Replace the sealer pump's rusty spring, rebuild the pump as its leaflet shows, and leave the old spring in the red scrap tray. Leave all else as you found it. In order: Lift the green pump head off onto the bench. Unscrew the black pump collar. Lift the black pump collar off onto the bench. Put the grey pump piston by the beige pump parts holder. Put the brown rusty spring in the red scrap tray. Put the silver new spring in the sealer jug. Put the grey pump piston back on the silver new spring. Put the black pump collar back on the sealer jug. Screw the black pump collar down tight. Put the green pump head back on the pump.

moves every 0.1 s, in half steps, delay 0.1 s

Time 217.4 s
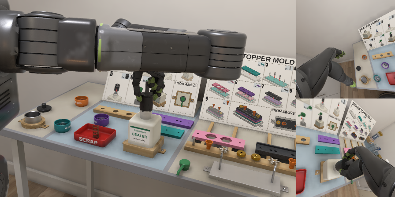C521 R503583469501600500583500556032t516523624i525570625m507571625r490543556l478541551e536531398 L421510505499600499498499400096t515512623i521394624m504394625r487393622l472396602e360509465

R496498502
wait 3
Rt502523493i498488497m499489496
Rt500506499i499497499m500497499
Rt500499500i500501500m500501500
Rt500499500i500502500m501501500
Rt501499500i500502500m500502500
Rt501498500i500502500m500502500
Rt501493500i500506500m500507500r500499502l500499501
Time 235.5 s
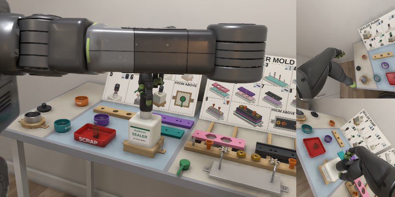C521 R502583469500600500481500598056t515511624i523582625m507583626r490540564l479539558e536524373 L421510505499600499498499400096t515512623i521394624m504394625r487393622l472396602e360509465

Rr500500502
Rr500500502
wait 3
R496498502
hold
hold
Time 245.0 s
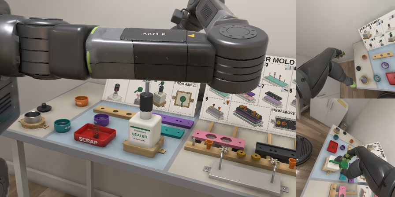C521 R510559462501600500419501559023t515526624i524564625m507565625r490542556l478542551e536527376 L421510505499600499498499400096t515512623i521394624m504394625r487393622l472396602e360510465

R458498536
R463512528
R470522525
R481518515t505536485r500501499
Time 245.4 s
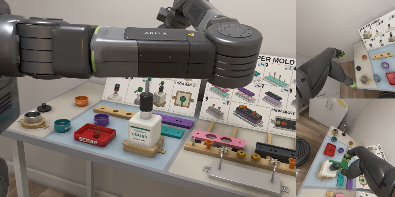C521 R503562469501600500419501559023t515526624i524564625m507565625r490542556l478542551e537528383 L421510505499600499498499400096t515512623i521394624m504394625r487393622l472396602e360510465

hold
hold
hold
hold
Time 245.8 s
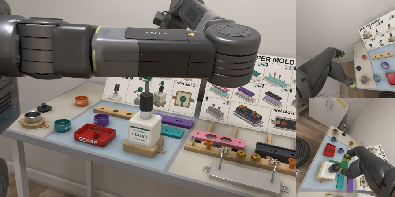C521 R502563470500600500419500559023t516526624i524564625m507565625r490543556l478542551e537528384 L421510505499600499498499400096t515512623i521394624m504394625r487393622l472396602e360510465

R497500495500498500500
R497502495500496500500
R497504495500496500500
R498504496
R497504499
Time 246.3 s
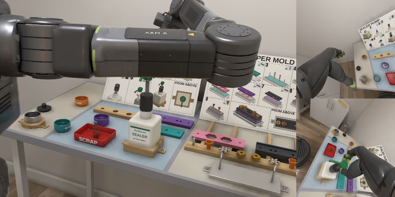C521 R502564469500600500418500557023t516526624i524564625m507565625r490543556l478542551e537528383 L421510505499600499498499400096t515512623i521394624m504394625r487393622l472396602e360510465

R497504499
R497502499
hold
hold
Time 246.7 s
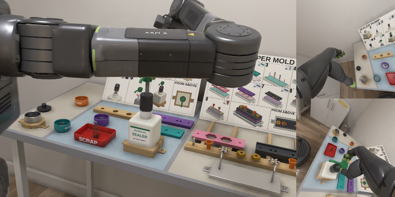C521 R502565469500600500418500557023t516526624i524564625m507565625r490543556l478542551e537528383 L421510505499600499498499400096t515512623i521394624m504394625r487393622l472396602e360510465

hold
R497498499
R497500499
R497502499
R497502499
hold
R497500499
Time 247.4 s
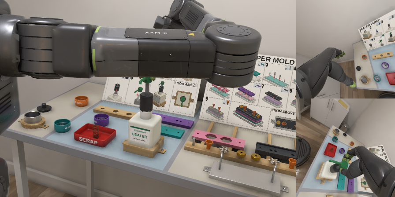C521 R502565469500600500418500557023t516526624i524564625m507565625r490543556l478542551e537528383 L421510505499600499498499400096t515512623i521394624m504394625r487393622l472396602e360510465

R497502499
hold
R499502498
R499504498
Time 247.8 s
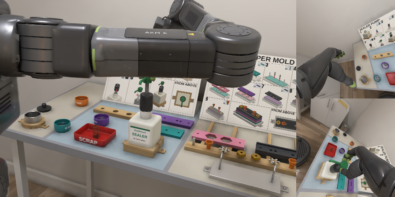C521 R502566469500600500418500557023t516526624i524564625m507565625r490543556l478542551e537528383 L421510505499600499498499400096t515512623i521394624m504394625r487393622l472396602e360510465

hold
R497504499
R497498499
hold
hold
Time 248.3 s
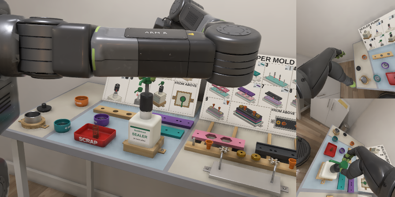C521 R502566469500600500418500557023t516526624i524564625m507565625r490543556l478542551e537528383 L421510505499600499498499400096t515512623i521394624m504394625r487393622l472396602e360510465

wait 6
R499500498
hold
hold
R497502499
hold
R497504499
hold
R497504499
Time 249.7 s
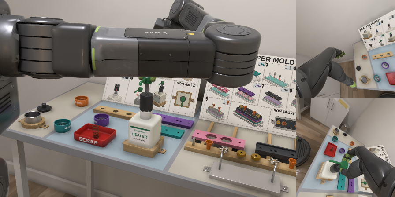C521 R502566469500600500418500557023t516526624i524564625m507565625r490543556l478542551e537528383 L421510505499600499498499400096t515512623i521394624m504394625r487393622l472396602e360510465

hold
R499506498
hold
R499506498
R497508499
hold
R499508498
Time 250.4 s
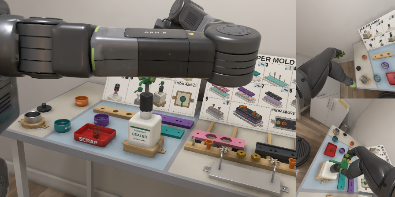C521 R502567469500600500418500557023t516526624i524564625m507565625r490543556l478542551e537528383 L421510505499600499498499400096t515512623i521394624m504394625r487393622l472396602e360510465

R499508498
R499510498
hold
R499510498
hold
R500512500
hold
R497512499
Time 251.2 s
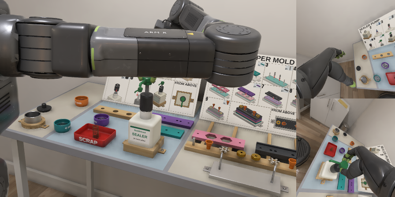C521 R502568469500600500418500557023t516526624i524564625m507565625r490543556l478542551e537528383 L421510505499600499498499400096t515512623i521394624m504394625r487393622l472396602e360510465

R497510499
hold
R499510498
hold
R499510498
hold
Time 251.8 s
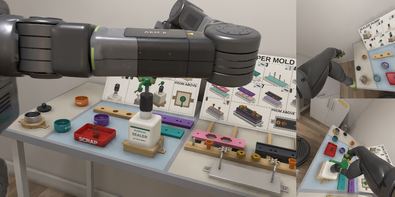C521 R502568469500600500418500557023t516526624i524564625m507565625r490543556l478542551e537528383 L421510505499600499498499400096t515512623i521394624m504394625r487393622l472396602e360510465

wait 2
R499506498
hold
R499504498
R497502499t503536484i497482493m498483493
R497500499
R497498499
R499496498
hold
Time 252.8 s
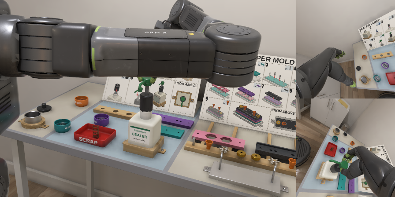C521 R502568469500600500418500557023t516527624i524565625m506565625r490543556l478542551e537528383 L421510505499600499498499400096t515512623i521394624m504394625r487393622l472396602e360510465

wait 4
R497496499
hold
hold
R497494499
hold
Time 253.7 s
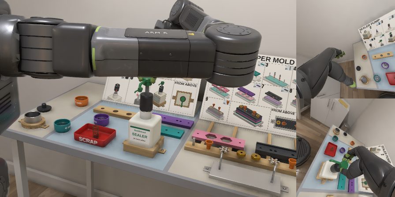C521 R502568469500600500418500557023t516527624i524565625m506565625r490543556l478542551e537528383 L421510505499600499498499400096t515512623i521394624m504394625r487393622l472396602e360510465

hold
Rt502535485i498481493
hold
hold
